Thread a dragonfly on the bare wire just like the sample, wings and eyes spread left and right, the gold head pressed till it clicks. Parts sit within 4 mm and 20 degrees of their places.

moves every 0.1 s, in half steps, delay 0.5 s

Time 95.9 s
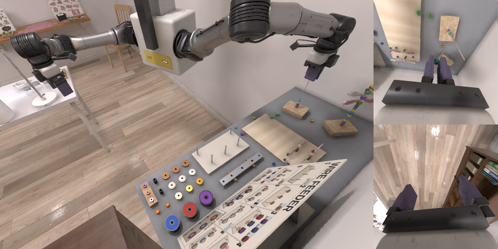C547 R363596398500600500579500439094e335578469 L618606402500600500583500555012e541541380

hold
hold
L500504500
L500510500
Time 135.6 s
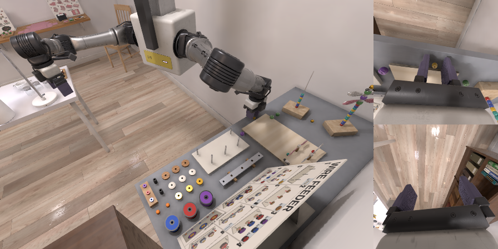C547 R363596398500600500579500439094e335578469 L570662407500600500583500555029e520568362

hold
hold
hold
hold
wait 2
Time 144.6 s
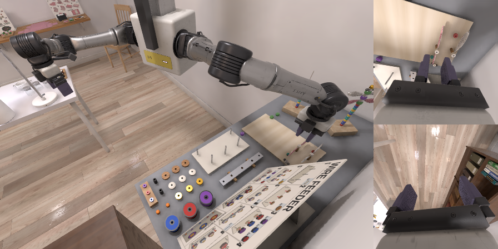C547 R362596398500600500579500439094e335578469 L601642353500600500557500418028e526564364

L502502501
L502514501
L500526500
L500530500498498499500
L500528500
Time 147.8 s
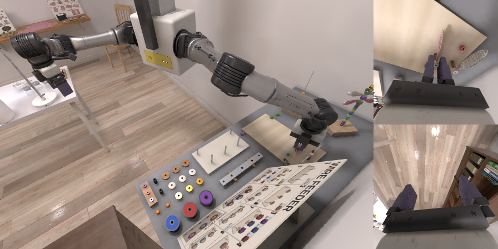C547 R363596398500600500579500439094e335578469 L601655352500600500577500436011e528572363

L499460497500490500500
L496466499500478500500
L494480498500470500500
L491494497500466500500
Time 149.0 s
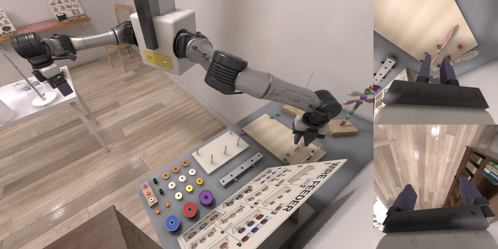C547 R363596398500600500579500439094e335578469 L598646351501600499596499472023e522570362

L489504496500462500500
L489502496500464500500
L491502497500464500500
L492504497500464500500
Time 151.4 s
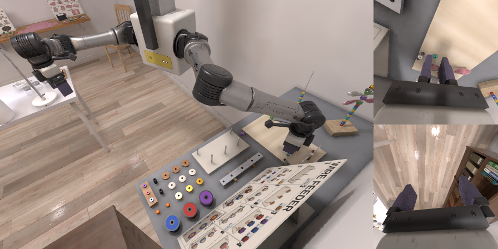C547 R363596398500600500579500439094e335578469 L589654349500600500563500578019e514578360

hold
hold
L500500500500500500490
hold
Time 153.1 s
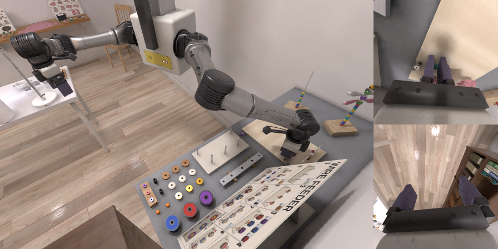C547 R363596398500600500579500439094e335578469 L589662349500600500563500578012e515583359

L508436515500504500500e496460505
L517426531500506500500
L526420549500508500500
L534424564500510500500
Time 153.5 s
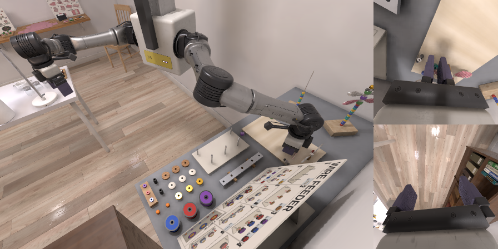C547 R363596398500600500579500439094e335578469 L589653349500600500563500578012e513578360

L536430569500512500500
L539434572502512501500
L541438575502510501500
L541442579500510500500
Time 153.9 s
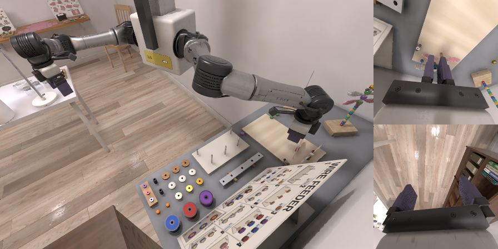C547 R362596398500600500579500439094e335578469 L592639354500600500566500575012e513571361

L541446581500510500500
L541448579500510500500
L544450582500512500500
L546456585500512500500
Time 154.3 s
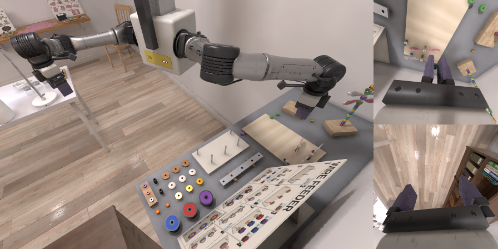C547 R362596398500600500579500439094e335578469 L600623369500600500572500569012e519563363

L545460587503510499500
L544466584503510499500
L541476579500510500500
L534490564e550496527
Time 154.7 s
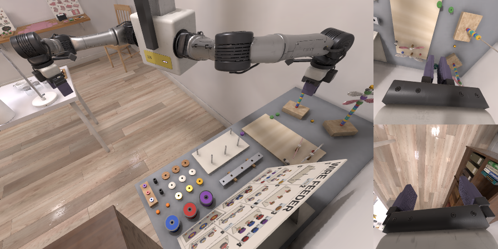C547 R362596398500600500579500439094e335578469 L609611387500600499577500563012e529557367

L522502541
L510504520
hold
L500500500
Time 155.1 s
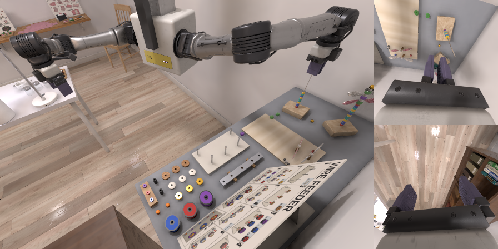C547 R362596398500600500579500439094e335578469 L619603406500600500582500557012e542555373

hold
hold
L500504500
L500508500
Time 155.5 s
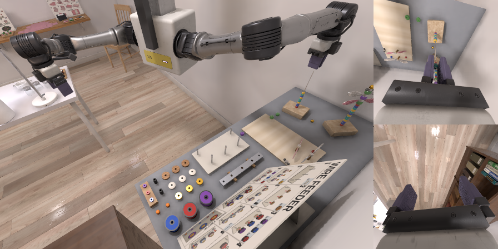C547 R363596398500600500579500439094e335578469 L623603414500600500583500555012e550555377

L500508500
L498508499
L498510499
L501510498
L500510500
L500510500
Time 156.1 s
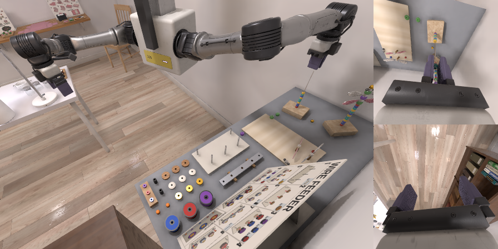C547 R363596398500600500579500439094e335578469 L623604414501600500583500556012e550555377

L500510500
L500512500
L500512500
L500510500
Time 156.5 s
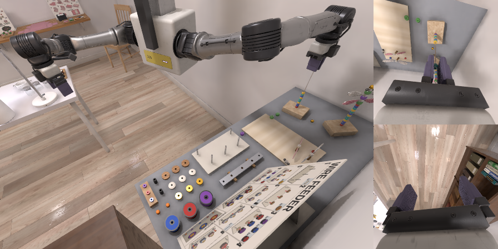C547 R363596398500600500579500439094e335578469 L623606413500600500583500556012e550556377

hold
hold
hold
L500510500
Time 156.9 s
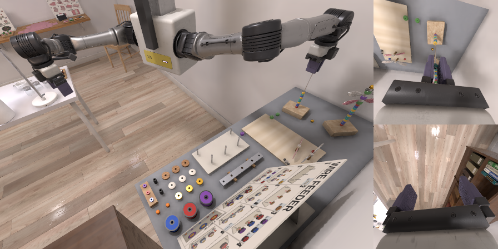C547 R363596398500600500579500439094e335578469 L623608413500600500583500556012e550556377

L500524500
L500538500
L500544500
L500538500
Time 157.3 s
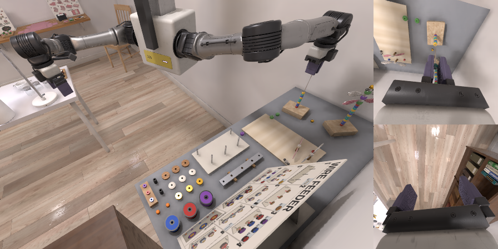C547 R363596398500600500579500439094e335578469 L623609413500600500583500556012e550556377

L500528500500500500516
L500514500
hold
L500500500
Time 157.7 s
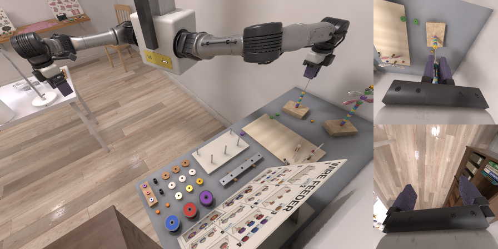C547 R363596398500600500579500439094e335578469 L623615413500600500583500556012e551557377

hold
hold
L500496500
L500480500
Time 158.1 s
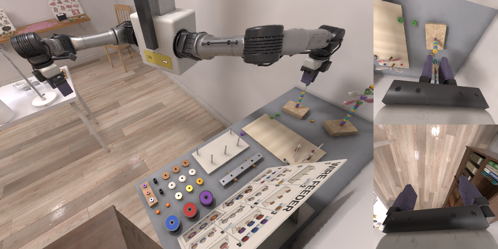C547 R363596398500600500579500439094e335578469 L623620413500600500583500556021e551559377

L500458500
L500432500
L500418494500502500500
L494438466500512500500
L487468439500524500500
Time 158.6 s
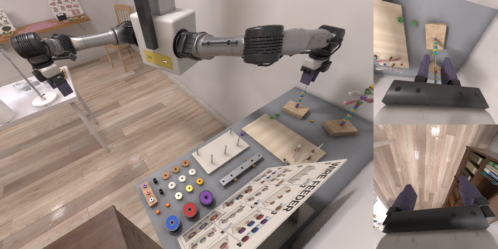C547 R363596398500600500579500439094e335578469 L623620413500600500583500556028e551559377

L482490427500532500500
L484502427500536500500
L485508430500538500500
L485512432500538500500
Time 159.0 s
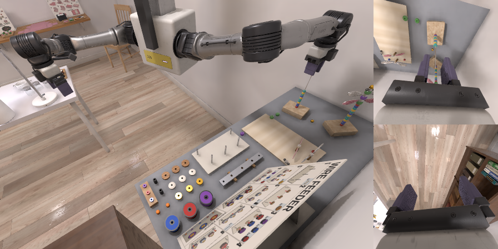C547 R363596398500600500579500439094e335578469 L623607413501600500583500555028e550556377

L485516430500538500500
L487520432500536500500
L486522434500536500500
L486524434500538500500
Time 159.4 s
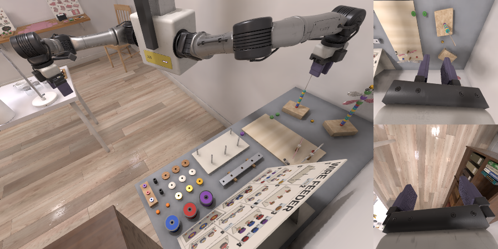C547 R362596398500600500579500439094e335578469 L620603398501600500594500535028e542553374

L486528434500538500500
L485530436497538501500
L487532439498538499500
L489536439500538500500
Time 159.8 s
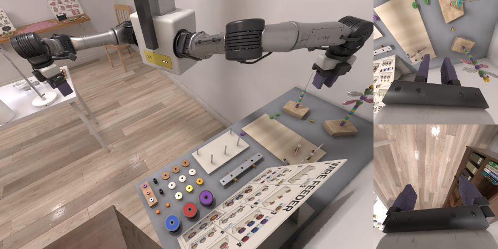C547 R363596398500600500579500439094e335578469 L616607381500600500600500503028e535553371

L488540441500536500500
L489542446500536500500
L488546448500538500500
L489550450500538500500
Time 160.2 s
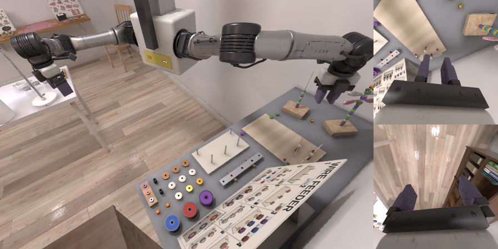C547 R363596398500600500579500439094e335578469 L613612369500600500597500478028e533554370

L492554455498536499500
L492558460498536499500
L494562468500536500500
L493562477500534500500
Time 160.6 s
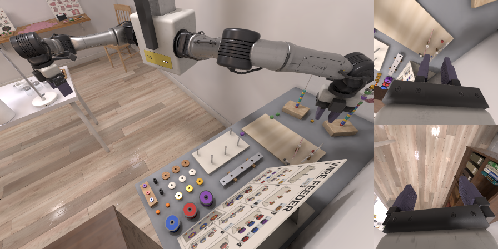C547 R363596398500600500579500439094e335578469 L611621356500600500587500451028e532558368

L496554486498524499500
L499542491498512499500
L499524497
L500508500
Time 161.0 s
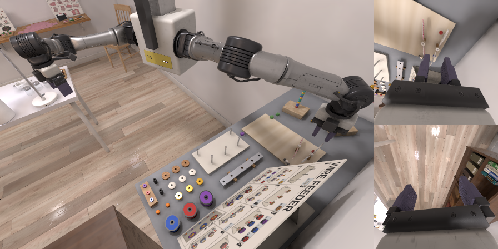C547 R363596398500600500579500439094e335578469 L609633345500600500570500428028e533563367

hold
hold
L499514502500498500500
L499528502500496500500
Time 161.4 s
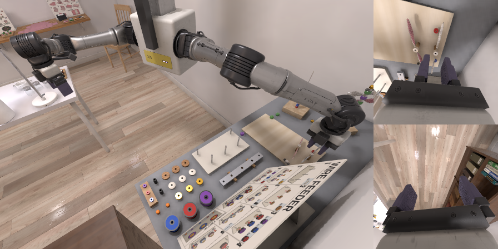C547 R363596398500600500579500439094e335578469 L608645342500600500555500416028e536569366

L499530502502496501500
L500526500e509508503
L501522498e511504504
L500518500e506508500
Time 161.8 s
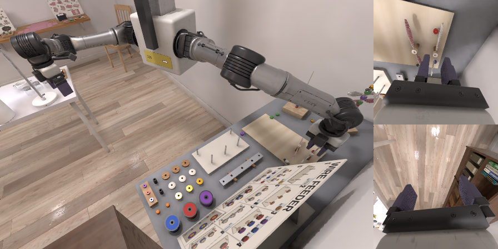C547 R363596398500600500579500439094e335578469 L608646342500600499555499416028e536569366

L500512500
L500504500
hold
L500498500500500500481
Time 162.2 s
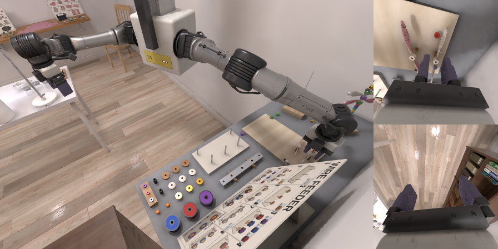C547 R363596398500600500579500439094e335578469 L608653342500600500557500418028e538572366

hold
hold
hold
hold
